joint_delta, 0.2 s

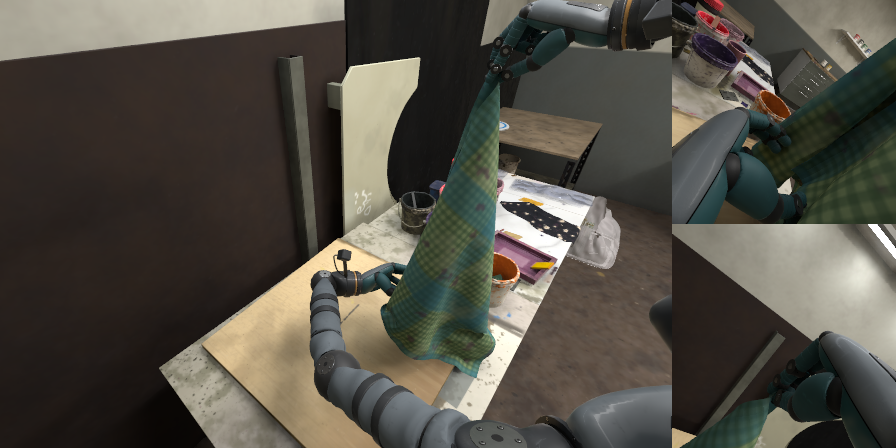R joints 138 9 -70 52 -84 64 -162, 468 87 694, 46 42 -79, 59 52 62, 0, tips 15 42 125, 24 47 125, 5 48 125, -10 43 56, -22 42 51. L joints 56 39 -49 46 140 -85 -13, 490 146 212, -52 -83 -21, -85 53 0, 53, tips 15 -13 124, 23 -81 125, 6 -81 125, -10 -40 66, -21 -39 59. Torso joints 649. Camera -48 347 803, 81 -2 -58, -5 -100 -3

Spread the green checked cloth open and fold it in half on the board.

Rt502519493i497492497m500492496r500500500l501499501 L500500500500500500500501t500500500i500500500m500500500r500499499l500500500
